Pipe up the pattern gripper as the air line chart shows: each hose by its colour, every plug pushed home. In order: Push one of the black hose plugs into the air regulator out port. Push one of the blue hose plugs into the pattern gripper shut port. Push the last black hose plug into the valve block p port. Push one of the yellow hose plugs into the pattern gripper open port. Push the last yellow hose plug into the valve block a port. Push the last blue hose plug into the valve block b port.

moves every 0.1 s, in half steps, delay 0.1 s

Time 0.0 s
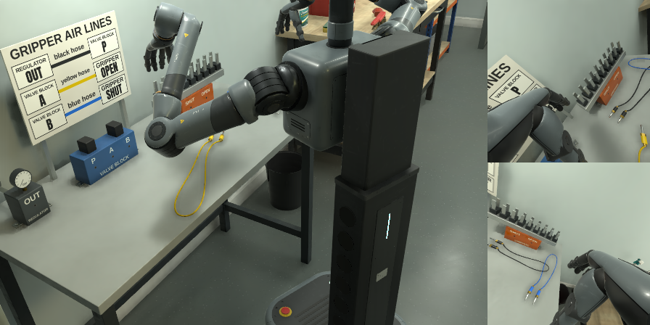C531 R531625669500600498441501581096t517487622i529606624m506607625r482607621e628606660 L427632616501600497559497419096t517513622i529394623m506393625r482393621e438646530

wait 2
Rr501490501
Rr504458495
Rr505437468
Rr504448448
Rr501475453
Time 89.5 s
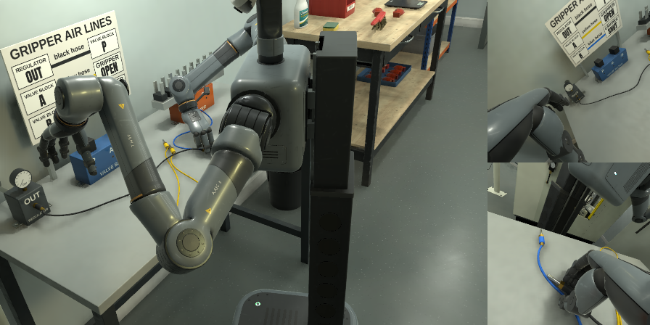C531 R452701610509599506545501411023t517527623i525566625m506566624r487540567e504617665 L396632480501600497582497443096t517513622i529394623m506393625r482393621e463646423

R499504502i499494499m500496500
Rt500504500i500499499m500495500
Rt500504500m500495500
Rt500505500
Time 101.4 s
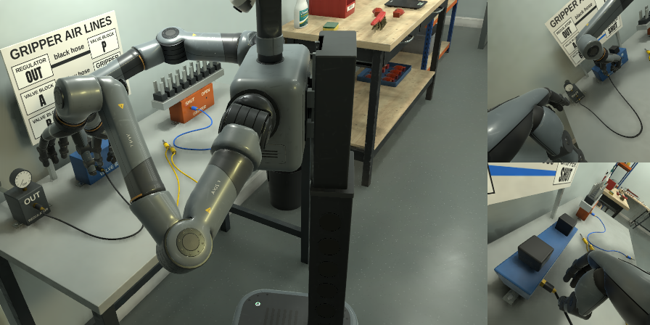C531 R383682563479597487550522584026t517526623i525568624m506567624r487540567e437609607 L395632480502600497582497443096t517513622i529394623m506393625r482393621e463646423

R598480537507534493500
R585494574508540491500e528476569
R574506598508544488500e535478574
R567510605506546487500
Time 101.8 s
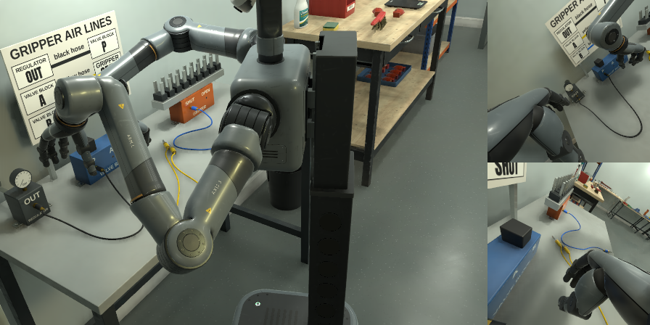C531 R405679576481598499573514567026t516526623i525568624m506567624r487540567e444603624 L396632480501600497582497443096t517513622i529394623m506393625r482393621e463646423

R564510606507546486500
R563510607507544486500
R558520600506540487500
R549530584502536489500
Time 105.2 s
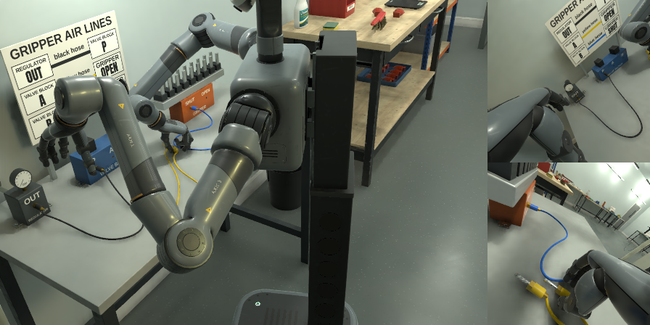C531 R428701609494599509590501544026t517525623i525566624m506568625r487540567e459610645 L396632480501600497582497443096t517513622i529394623m506393625r482393621e463646423

Ri500502501
hold
R500508500
Ri500503501
Ri500504501
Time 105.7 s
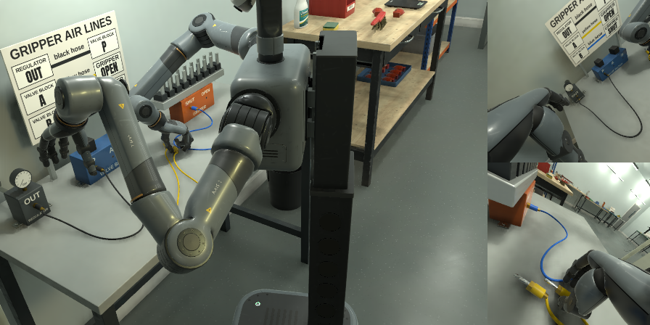C531 R428701609494599510590501544025t517525623i525566624m506568625r487540567e459610645 L396632480501600497582497443096t517513622i529394623m506393625r482393621e463646423

Rt500502500i500500501m500497500
R497506501t500504500i500497501m500495500
R496504499m500494500
R494504498t500504500i500495500m500494500
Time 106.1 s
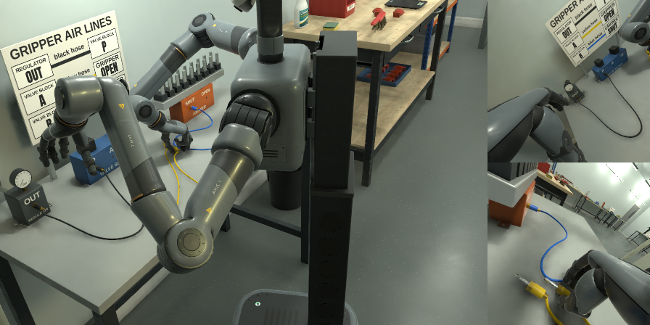C531 R428701609495599510590500544021t517528623i525565625m506565625r487540567e459610645 L396632480501600497582497443096t517513622i529394623m506393625r482393621e463646423

R492506497t500504500i500499499m500494499
Rt500504500m500494499
Rt500504500i500498499m500495500
Rt500501500m500499500
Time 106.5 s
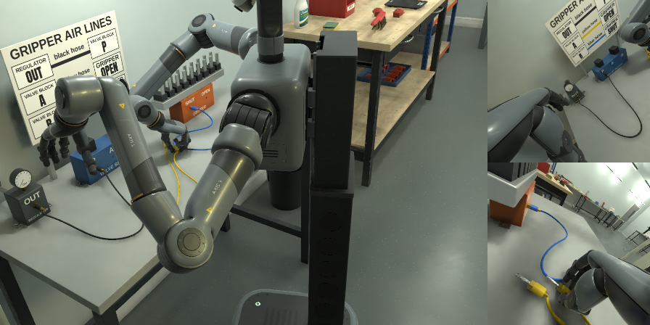C531 R427700609495599510590500544015t517531624i525568625m506558624r487540567e458610644 L396632480501600497582497443096t517513622i529394623m506393625r482393621e463646423

Rt500508498i499492499m500496498r500500498
Rt501515495i499489497m500493496r500500497
Rt501517494i499488497m500492496
Ri499490497m500492496r500500497
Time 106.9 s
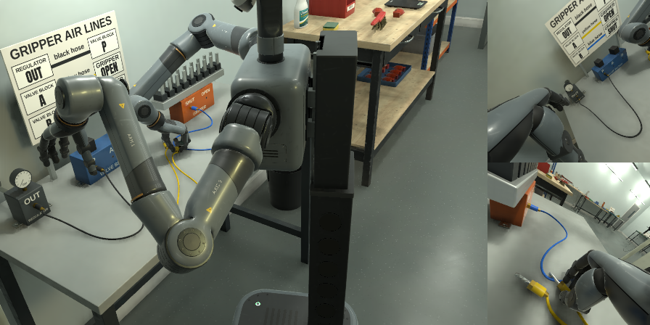C531 R427701609495599510590501544010t518535623i525564624m506558624r487540565e458610644 L396632480501600497582497443096t517513622i529394623m506393625r482393621e463646423

Rr500500497
R497504501
Rr500500497
hold
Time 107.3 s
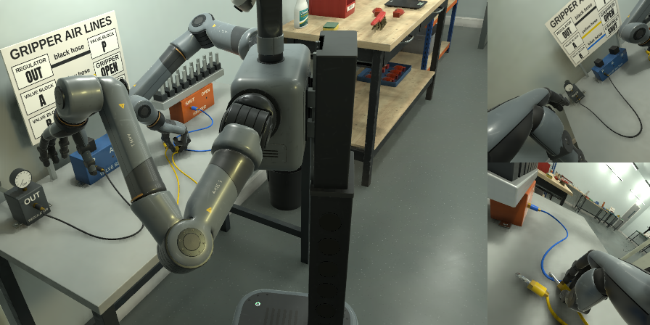C531 R427701609495599509590501544009t518536623i525563624m506558624r487540561e458610644 L396632480501600497582497443096t517513622i529394623m506393625r482393621e463646423

hold
R498498499r500501498
R498492499
R498478499
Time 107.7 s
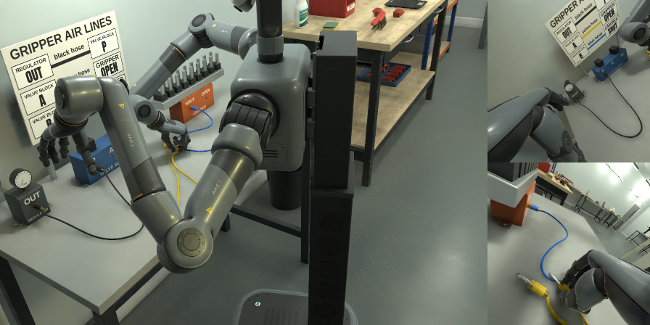C531 R427700609494599509590501544009t517535623i525562624m506558624r487541559e458610644 L396632480501600497582497443096t517513622i529394623m506393625r482393621e463646423

R502464504r500501498
R513452516499494504500
R527446535499486509500
R543444558495480514500
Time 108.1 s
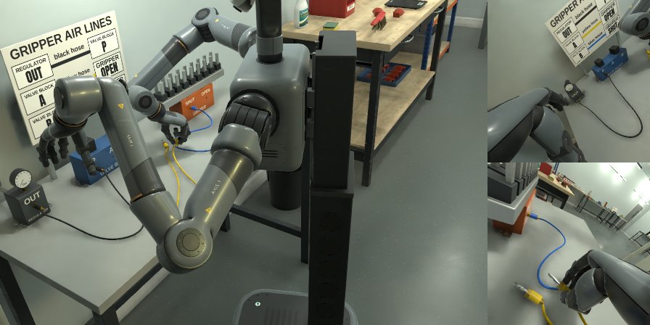C531 R428692611492599509588503547009t517535623i525562624m506558624r487542557e462606647 L395632480502600497582497443096t517513622i529394623m506393625r482393621e463646423

R557450577493474517500
R569466587493472517500
R573482592493472517500
R573496595492470516500
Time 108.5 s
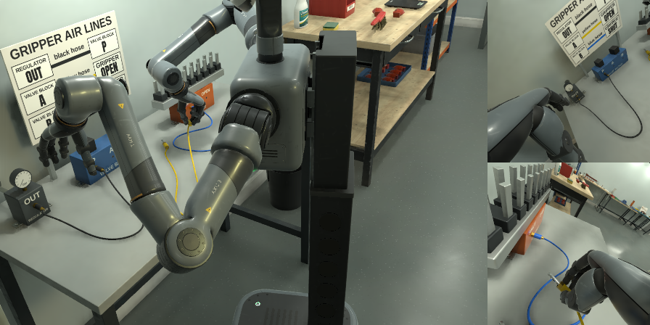C531 R441683628478598501576517563009t517535623i525562624m506558624r487542556e487596659 L395632480502600497582497443096t517513622i529394623m506393625r482393621e463646423

R572500594490470515500
R573500595490472515500
R575500596490472515500e682500444
R573498595488472514500e663504427
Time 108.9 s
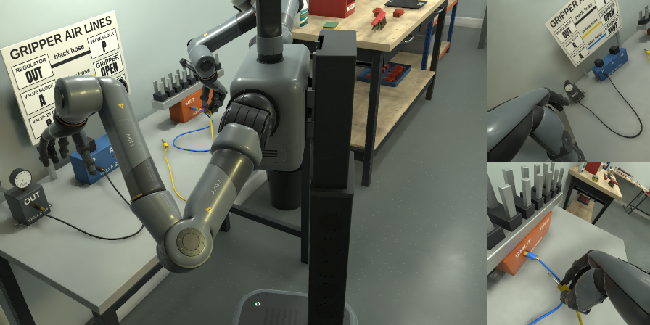C531 R456683648468594487558531576009t517535623i525562624m506558624r487542556e527593659 L395632481502600497582497443096t517513622i529394623m506393625r482393621e463646423

R570500596486472514500
R568506599487470513500e584476429
R557514598487470513500e533462455
R522532585488474511500e486474500
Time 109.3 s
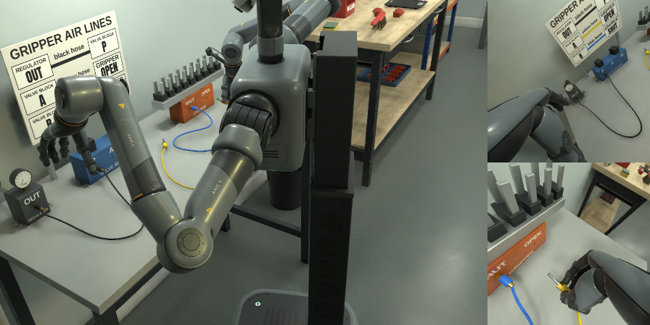C531 R471683668463588469536544582008t517535623i525562624m506558624r487542556e555592643 L396632480501600497582497443096t517513622i529394623m506393625r482393621e463646423

R484546566489478509500
R463536548492486504500
R461518529
R476506510
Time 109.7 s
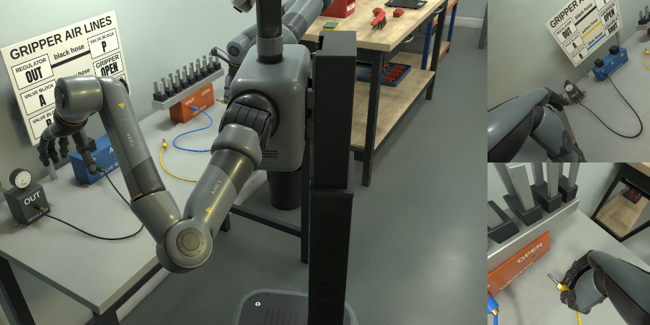C531 R468690681463583458522552583008t517535623i525562624m506558624r487542556e549590647 L395632481501600497582497443096t517513622i529394623m506393625r482393621e463646423

R493500500502500501500
R499498497
hold
hold
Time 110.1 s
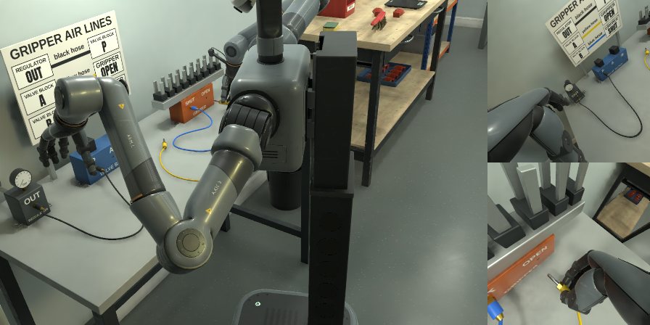C531 R466691681463583459522551583008t517535623i525561624m506558624r487542556e546591650 L396632480501600497582497443096t517513622i529394623m506393625r482393621e463646423

R487498508498504499500
R478494514498506496500
R474494517498506496500
R476496518498506496500
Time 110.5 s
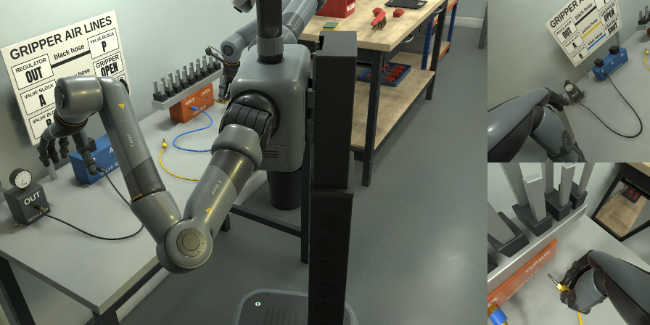C531 R463690684463583459526552581008t517535623i525561624m506558624r487542556e542591652 L395632480501600497582497443096t517513622i529394623m506393625r482393621e463646423

R480498515
R485498512
R488498507
R491498506
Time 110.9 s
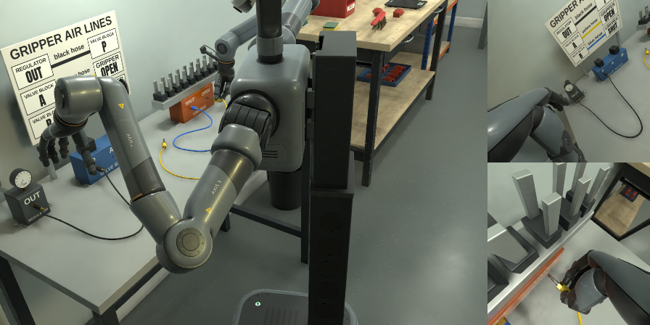C531 R459690686464583459528552581008t517535623i525561624m506558624r487542556e539592654 L395632481501600497582497443096t517513622i529394623m506393625r482393621e463646423

R492500504
R492500504
hold
hold
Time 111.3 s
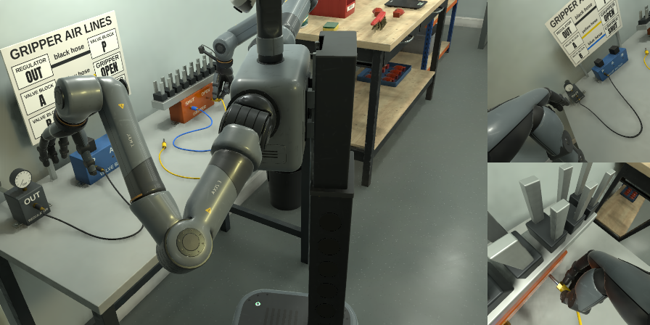C531 R458690687464584459528552581008t517535622i525561624m506558624r487542556e537592655 L396632480501600497582497443096t517513622i529394623m506393625r482393621e463646423

hold
hold
Rt501505499m500497499r500501500
Rt501504499m500497500
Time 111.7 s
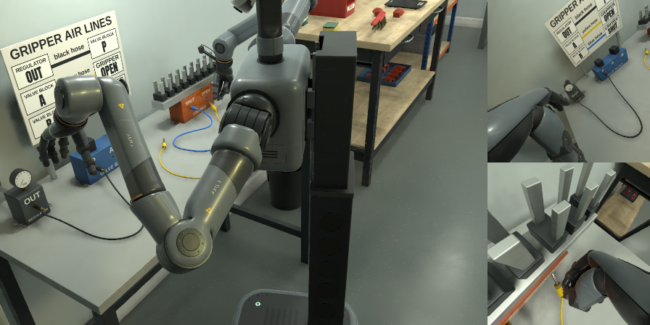C531 R458689687463583459528552581000t518545619i524557622m506552622r487542556e537592655 L396632480501600497582497443096t517513622i529394623m506393625r482393621e463646423

Rt499493504i500501502m500500503r500498510
R494500506t499495503
R500500500t499496503i500500502m500499502
Rt500501501i500497500r500500503
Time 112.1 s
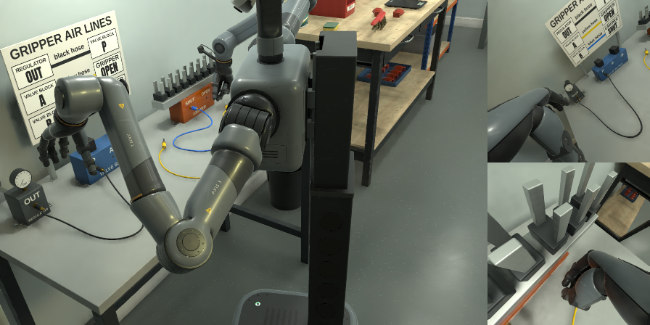C531 R457689688463584459528552581000t517540623i524558624m506552624r487540565e537592655 L396632480501600497582497443096t517513622i529394623m506393625r482393621e463646423

Rt500503501i500495500m500499500
Ri500495500
Rt500502499i500499500m500499499
Rt500503498
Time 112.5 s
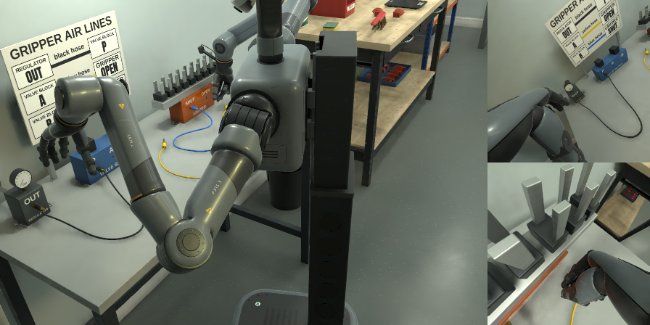C531 R458690687463583459528552581000t517541624i524554625m506551625r487540567e537592655 L396632480501600497582497443096t517513622i529394623m506393625r482393621e463646423

Rt500498499i500503499m500503499
Rt500491500i501508500m500510500
Rt500487500i501510500m500514500
hold
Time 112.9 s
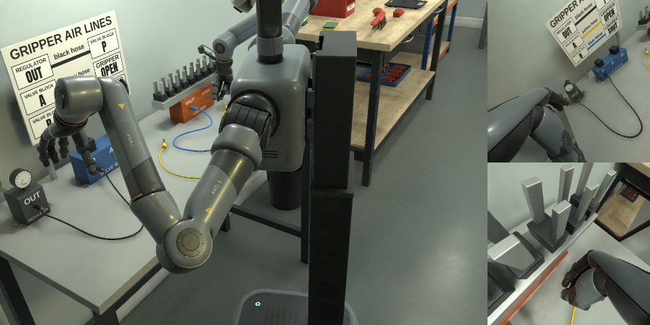C531 R458690687463583459528552581009t517535623i525561624m506560624r487540567e537592655 L396632480501600497582497443096t517513622i529394623m506393625r482393621e463646423

Ri500505500
hold
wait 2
R499500502
R495500504
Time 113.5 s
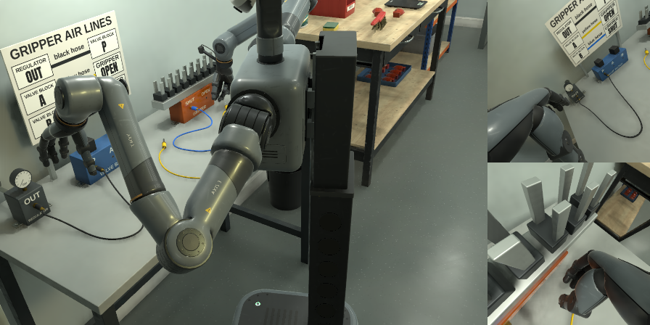C531 R458690687463583459528552581021t517529623i525566624m506566624r487540567e537592655 L396632480501600497582497443096t517513622i529394623m506393625r482393621e463646423

R492500504
R492500504
R494500506
hold
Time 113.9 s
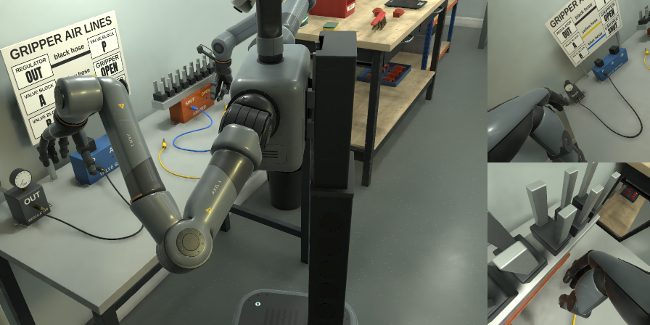C531 R456690688464584459528552581021t517529623i525566624m506566624r487540567e536592656 L395632480501600497582497443096t517513622i529394623m506393625r482393621e463646423

R499500502
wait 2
Rm500499500
Rt500504500i500496500m500495500
hold
Ri500496500m500495500
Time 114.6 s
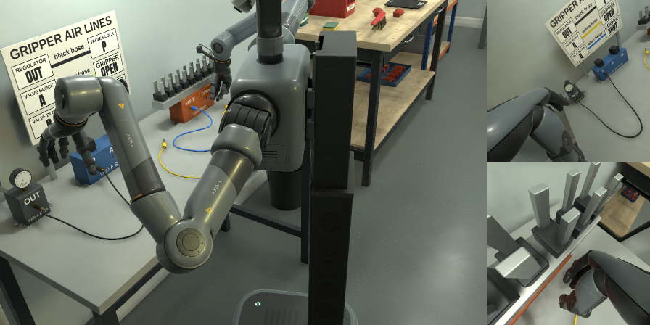C531 R456690689463583459528552581019t517529623i525565625m506564624r487540567e535592656 L396632480501600497582497443096t517513622i529394623m506393625r482393621e463646423

Rt500503500i500495500m500495500
Rm500495500
Rt500503501i500495500m500495500
Ri500495500m500495500
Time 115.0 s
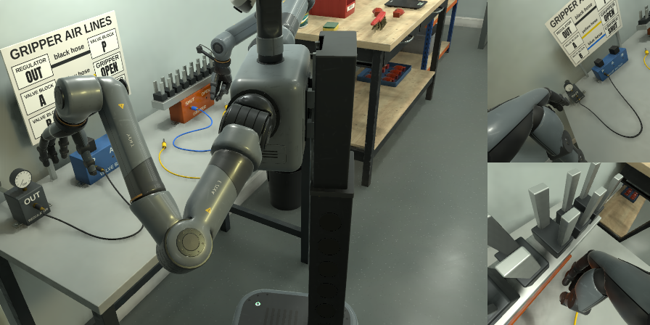C531 R456690689463583459528552581009t517533623i525559625m506558625r487540567e535592656 L396632480501600497582497443096t517513622i529394623m506393625r482393621e463646423

Rt500504500i500495500m500495500
Rt500506500i500495500
Rt500506500
Rt500505500
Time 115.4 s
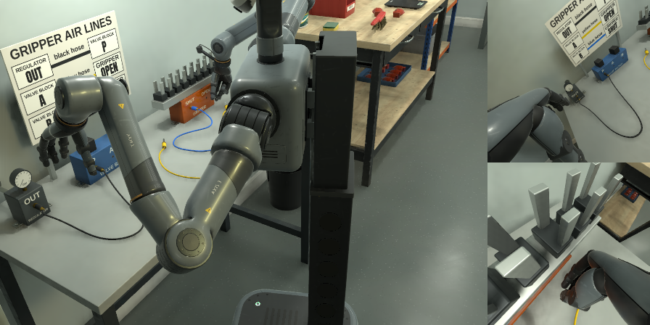C531 R456690689463583459528552581000t517537624i524554625m506552625r487540567e535592656 L396632480501600497582497443096t517513622i529394623m506393625r482393621e463646423

Rt500505498i500496499m500497499
Rt501513495i499492497m500494497r500500498
Rt503521491i499488495m500490495r500500497
R495500504t505531483i499483491m500486491r500500497
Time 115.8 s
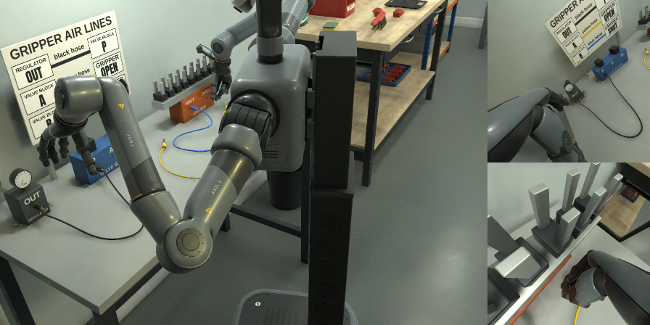C531 R456690689463584459528552581000t516542623i524552625m506549624r487540566e535592656 L396632480501600497582497443096t517513622i529394623m506393625r482393621e463646423

R488500507i499483492r500500497
R486500507t505529484r500500497
R484500509t505528485r500500497
R486500510r500500497
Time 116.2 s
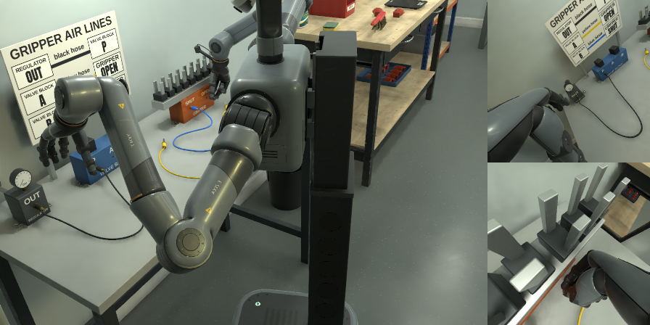C531 R454690690464583459528552581000t516545622i524552625m506548623r487540562e533593657 L395632480501600497582497443096t517513622i529394623m506393625r482393621e463646423

R488500507r500500497
R491498506
R490498508r500501498
R489498509
